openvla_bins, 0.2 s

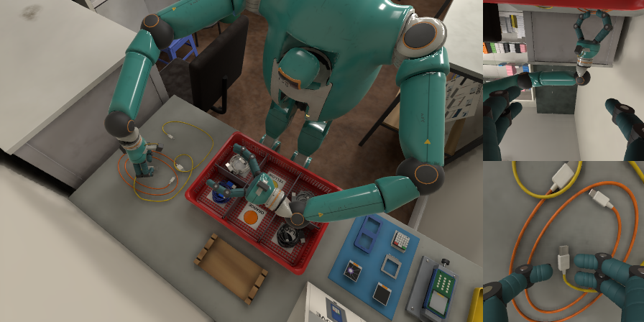R -322 18 865, 2 49 87, 8 87 -49, 24, tips 0 -21 130, 12 20 131, -12 20 131. L -45 14 685, -83 -55 13, -55 75 -37, 109, tips 0 64 146, 12 -63 147, -12 -63 147. Base. Camera 1620, -1 -45 -89

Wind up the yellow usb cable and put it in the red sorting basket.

128 132 135 132 129 129 48 128 128 128 128 128 128 128 128 128 128 128 128 128 128 128 221 128 128 128 128 128 128 128 128 128 128 128 128
